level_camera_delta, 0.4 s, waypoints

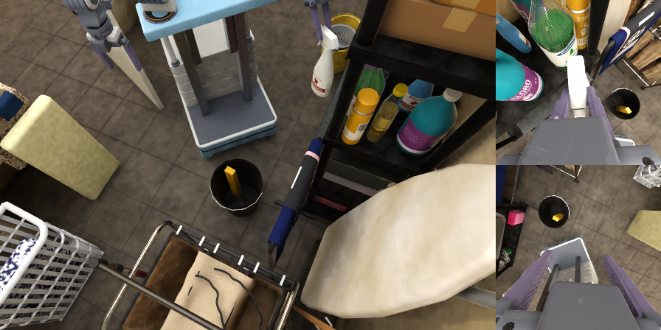R -436 740 673, 0 100 0, -99 0 13, 80. L 184 773 789, 26 86 -44, -87 0 -50, 24. Camera 2014, -7 91 40, 100 8 0

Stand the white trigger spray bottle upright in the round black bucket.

R500500500 L424530469499543500476
